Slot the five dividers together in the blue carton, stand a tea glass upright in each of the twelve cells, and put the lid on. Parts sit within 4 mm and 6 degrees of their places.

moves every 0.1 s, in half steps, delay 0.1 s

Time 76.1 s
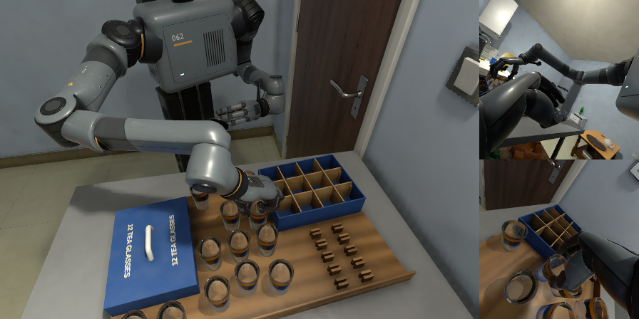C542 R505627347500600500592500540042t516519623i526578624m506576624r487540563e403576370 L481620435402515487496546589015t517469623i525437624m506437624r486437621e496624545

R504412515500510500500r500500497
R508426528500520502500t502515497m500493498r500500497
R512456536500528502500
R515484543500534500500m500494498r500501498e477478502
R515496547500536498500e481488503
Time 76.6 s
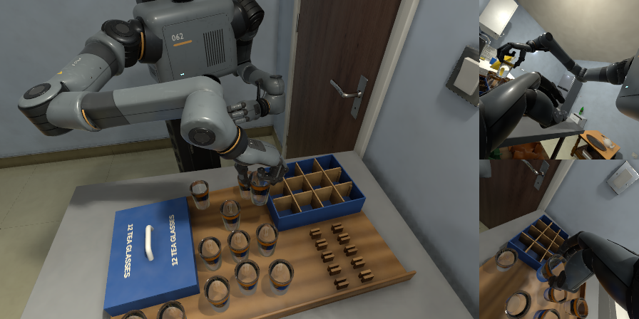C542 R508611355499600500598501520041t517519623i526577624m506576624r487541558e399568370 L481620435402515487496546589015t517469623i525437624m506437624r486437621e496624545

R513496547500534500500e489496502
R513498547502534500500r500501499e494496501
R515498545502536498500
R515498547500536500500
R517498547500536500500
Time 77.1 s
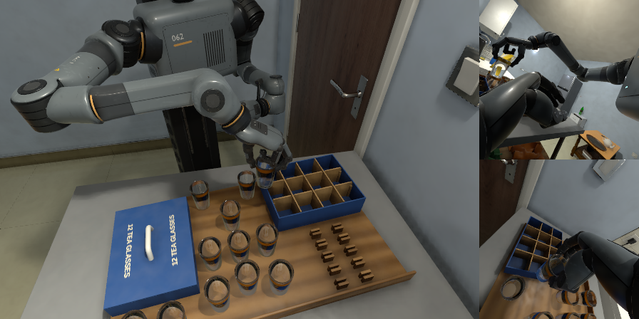C542 R512610367499600500599501486041t517519623i526577624m506576624r487542557e398568370 L481620435402515487496546589015t517469623i525437624m506437624r486437621e496625545

R517498547500536500500
R515498547500534500500
R515500547500534500500
R514504543500534500500
R511516532500526500500
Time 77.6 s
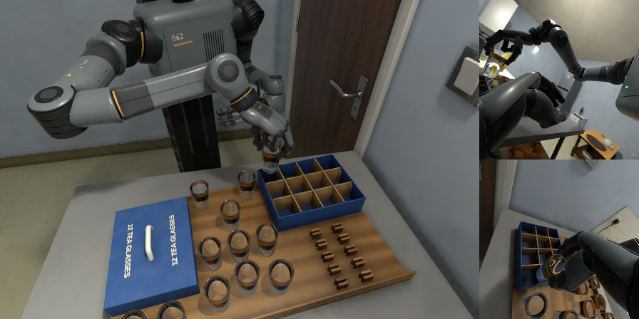C542 R516610380500600500589500454041t517519623i526577624m506576624r487542557e407572369 L481620435402515487496546589015t517469623i525437624m506437624r486437621e496625545

R507522521500514498500
R502516511500506500500
R500506502
hold
hold
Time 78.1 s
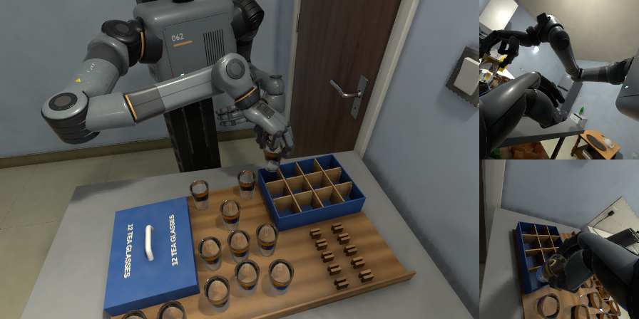C542 R517614383500600500585500448041t517519623i526577624m506576624r487542557e409575369 L481620435402515487496546589015t517469623i525437624m506437624r486437621e496625545

hold
R496528497500500498500
R495560495498500498500
R496578497e491534509
R500582500e494538511
R500566500e496530510
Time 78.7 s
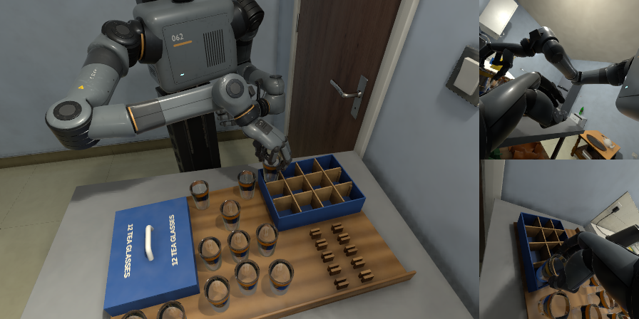C542 R517629382501600499585499448041t517519623i526577624m506576624r487542557e407582371 L481620435402515487496546589015t517469623i525437624m506437624r486437621e496624545

R500542502
R500518502
R500504500
hold
hold
R500502500500500500500
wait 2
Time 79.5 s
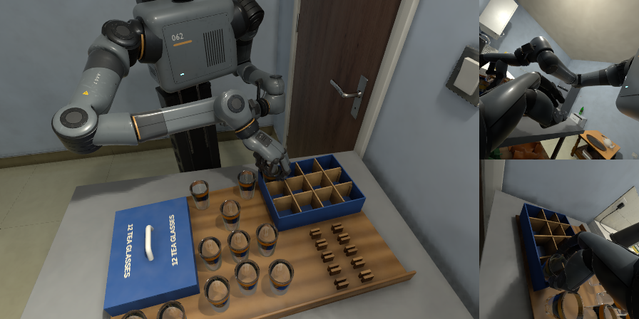C542 R517635382501600499585498448042t517518623i526577624m506576624r487542557e407585372 L481620436402515487496546588015t517469623i525437624m506437624r486437621e496624545

R500504500t501508499i500496499m500497499
Rt500499500i500499500m500499500
Ri500501500m500501500
Rt500499500i500502500m500502500
Rt500499500i500502500m500503500
Rt500497500i500503500m500503500
Rt500490500i501508500m500508500r500499504
Rt501488500i501506500r500498506
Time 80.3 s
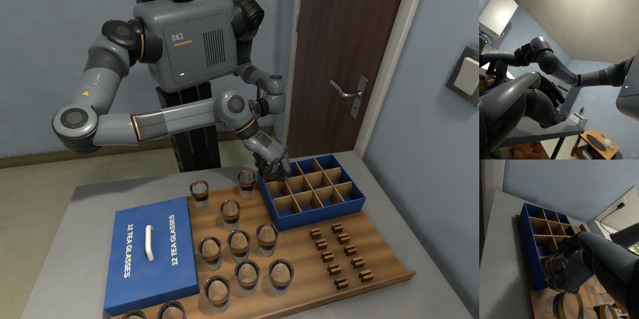C542 R517635382501600499585499448050t516515623i527582624m506581624r487542558e407585372 L481620435402515487496546588015t517469623i525437624m506437624r486437621e496624545

Rt501488500r500498506
Rt501490500r500499505
Rr500500504
Rt500494500
R498486500t500496500
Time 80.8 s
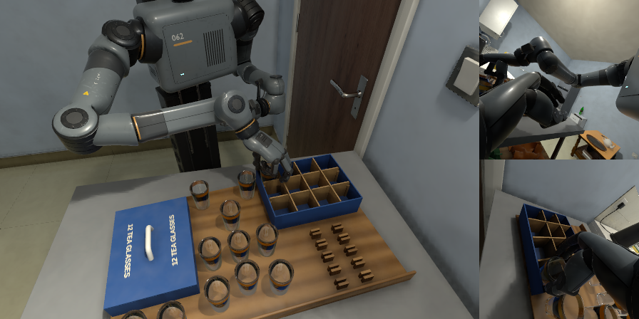C542 R517635382501600499585499448064t517505623i527586624m506586624r487540566e407585372 L481620435402515487496546588015t517469623i525437624m506437624r486437621e496624545

R498460498
R496448473t500502500
R492464434t500505500
R489482405
R486494395502500500500e474472498
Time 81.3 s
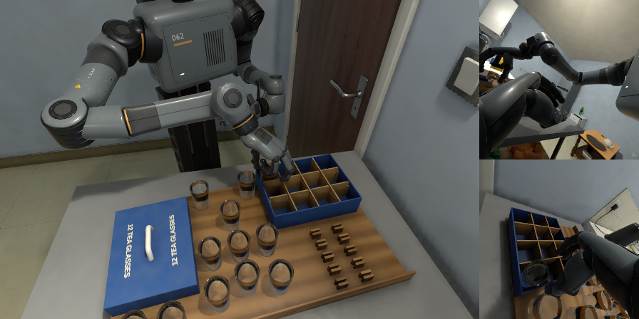C542 R515626369501600499585499448063t517506623i527586624m506586624r487540566e403578370 L481620436402515487496546588015t517469623i525437624m506437624r486437621e496624545

R487498393e484474498
R487498393e490482498
R488502395500500500500e498486498
R488506395e505486497
R488512411e509494497
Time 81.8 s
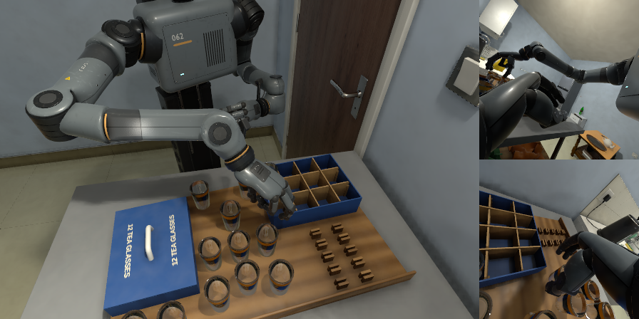C542 R512626343500600500585500448063t517507623i527586624m506586624r487540566e401574370 L481620436402515487496546588015t517469623i525437624m506437624r486437621e496624545

R491520442
R494520471
R500510490
hold
hold
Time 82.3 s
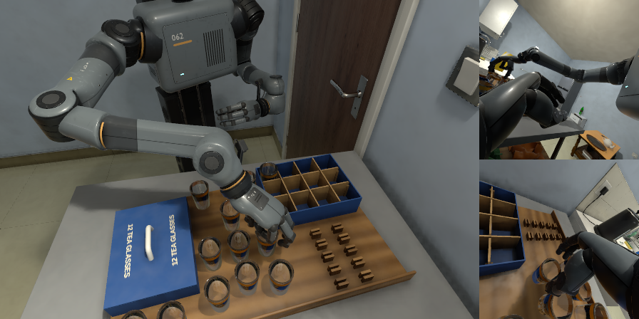C542 R510630331500600500585500448063t517507623i527586624m506586624r487540566e403574370 L481620435402515487496546589015t517469623i525437624m506437624r486437621e496624545

hold
hold
R499516504t500507500i499493500m500495500
R499530508t500512500i499488500m500489500
R499528506t500512500i499488500m500488500
R500516502t500503500i500499500m500499500
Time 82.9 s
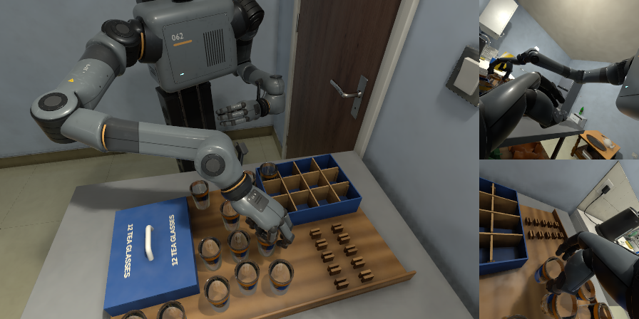C542 R510634332500600500585500448047t517515623i526578625m506578624r487540566e403576370 L481620435402515487496546588015t517469623i525437624m506437624r486437621e496624545

R500508500t500506500i500499500m500501500r500500498
R500502500t500513498i500496499m500498499r500500497
R500478500t501514498i500493499m500495499
R500452500t501514498i499490499m500491499r500500497
R500422500r500500497
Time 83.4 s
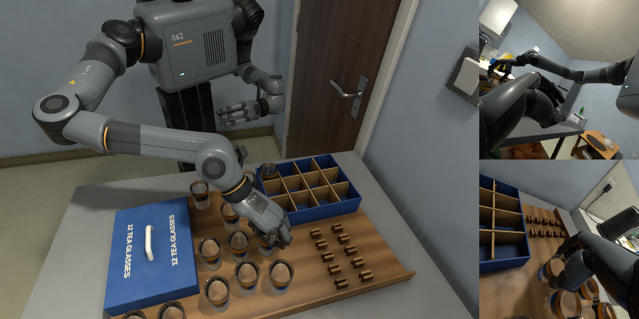C542 R510632332500600500585500448042t517519623i526577624m506578624r487540564e402575370 L481620435402515487496546589015t517469623i525437624m506437624r486437621e496624545

R501404508t501514498i499490499
R511410534r500500497
R518432564t502516497i499492499m500493498e503470496
R527462587e513484496
R531484600r500501498e517496497
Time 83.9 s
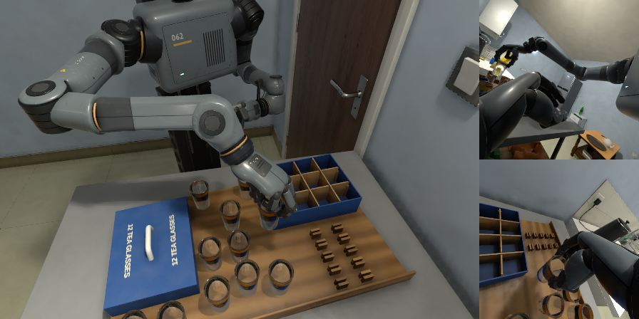C542 R513611342501600499585499448042t517518624i526576625m506576625r487540559e402567369 L481620435402515487496546589015t517469623i525437624m506437624r486437621e496624545

R530496606e527504496
R529502600
R521514572t501515497r500501499
R513522545
R505516521
